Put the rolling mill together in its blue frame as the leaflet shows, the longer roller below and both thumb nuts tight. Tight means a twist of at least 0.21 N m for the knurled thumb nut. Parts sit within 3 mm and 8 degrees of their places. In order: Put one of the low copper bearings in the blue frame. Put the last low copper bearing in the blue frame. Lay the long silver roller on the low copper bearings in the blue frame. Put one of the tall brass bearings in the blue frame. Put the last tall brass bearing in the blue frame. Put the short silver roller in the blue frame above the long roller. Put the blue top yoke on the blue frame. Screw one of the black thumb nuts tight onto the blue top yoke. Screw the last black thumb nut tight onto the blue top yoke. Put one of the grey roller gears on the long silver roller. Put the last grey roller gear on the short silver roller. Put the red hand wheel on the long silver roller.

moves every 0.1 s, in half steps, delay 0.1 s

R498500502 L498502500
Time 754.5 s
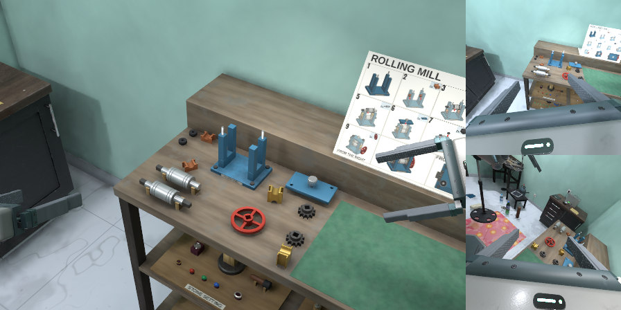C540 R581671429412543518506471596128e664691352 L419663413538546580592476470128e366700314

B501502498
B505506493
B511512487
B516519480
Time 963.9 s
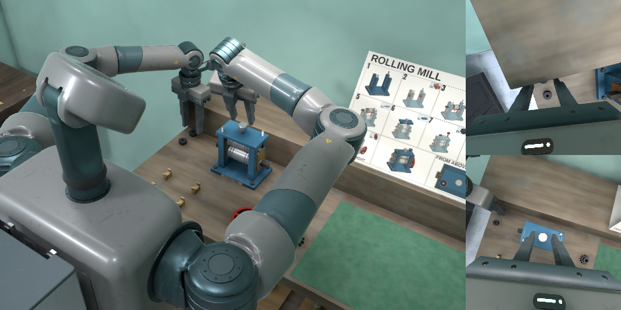C540 R515703533517593534590500457043e558652446 L475746577500600499576500435052e403662530

L500528496
L500514496502500500500
L500502496
hold
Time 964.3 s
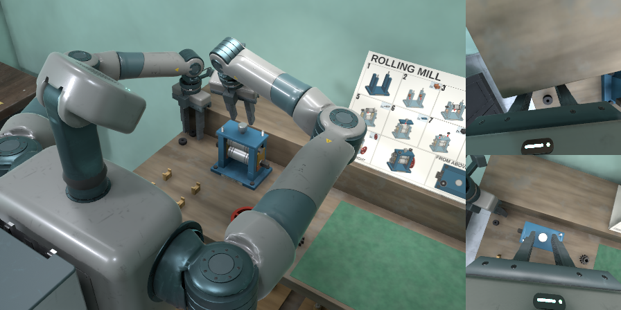C540 R515703533517593534590500457043e558652446 L475751577500600500576500435052e404665530

hold
hold
L500478496
L500460496
L500448498
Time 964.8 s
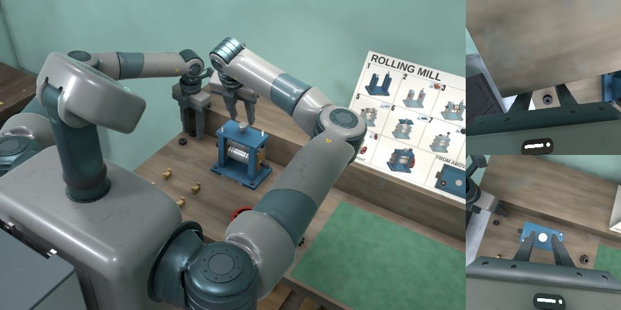C540 R515704533517593534590500457043e558652446 L475751577500600500576500435052e404665530

L500452498
L500468498
L500482498
hold
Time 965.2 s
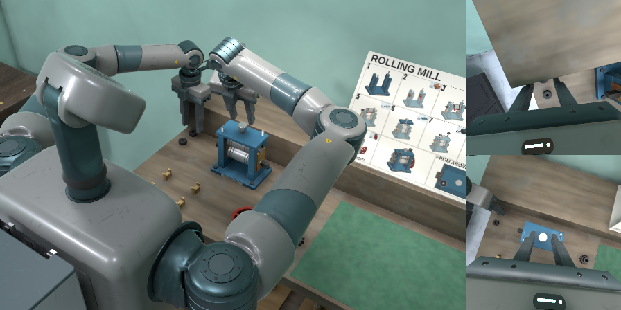C540 R515703533517593534590500457043e558652446 L475743577500600500576500435052e403661530

hold
hold
L498520496
L498540496500502500500
L496550496
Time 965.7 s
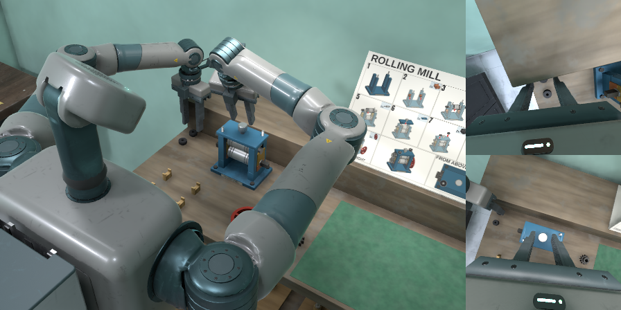C540 R515703533517593534590500457043e558652446 L475743578500600500576500435052e403661530

L498542496
L498526496
hold
hold
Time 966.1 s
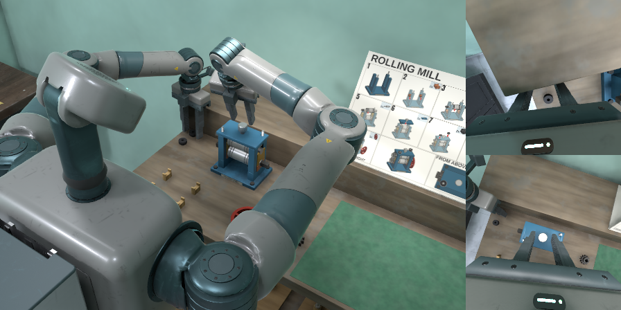C540 R515704533517593534590500457043e558652446 L474750577500600500575500434052e404665530

hold
L500478496
L500458494e516480501
L500446494
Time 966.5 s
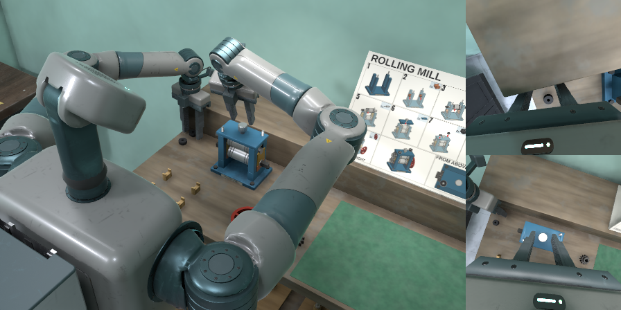C540 R515703533517593534590500457043e558652446 L474750577500600500575500434052e404665530

L500452494
L500468496
hold
hold
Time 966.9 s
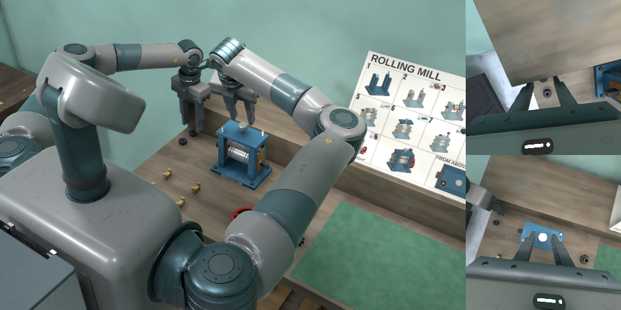C540 R515703533517593534590500457043e558652446 L475742577500600500575500434052e403660530

hold
hold
L500520496500498500500
L500540498
L498552498
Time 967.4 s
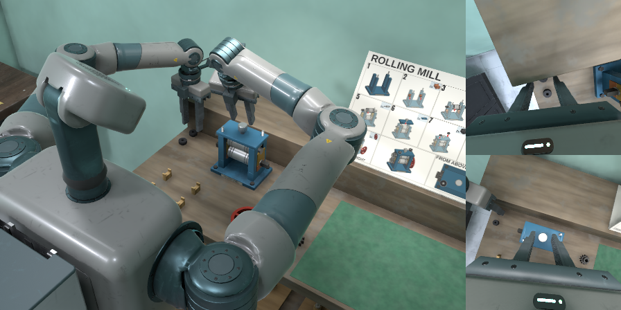C540 R515703533517593534590500457043e558652446 L475742577500600500576500434052e403660530

L498544498
L498526496
L500512496
hold
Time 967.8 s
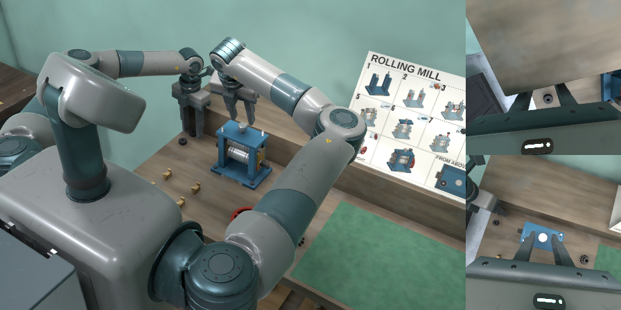C540 R515704533517593534590500457043e558652446 L475750578500600500576500435052e404664530

hold
hold
L500478496
L500460496
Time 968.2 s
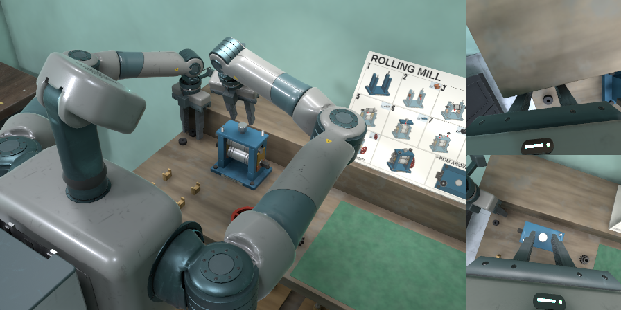C540 R515703533517593534590500457043e558652446 L475751577500600500576500435052e404664530

L500448498
L500452496
L500468496
hold
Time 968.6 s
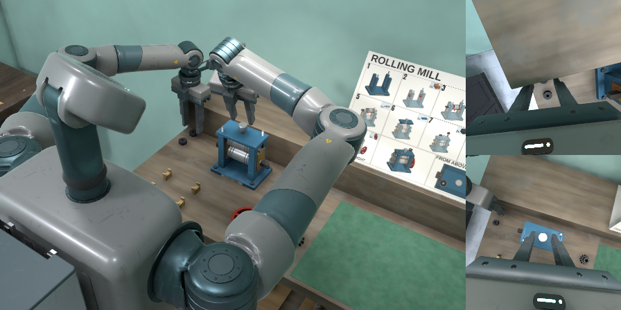C540 R515703533517593534590500457043e558652446 L475743578500600500576500435052e403661530

hold
hold
L498520496
L498540496
L498550494
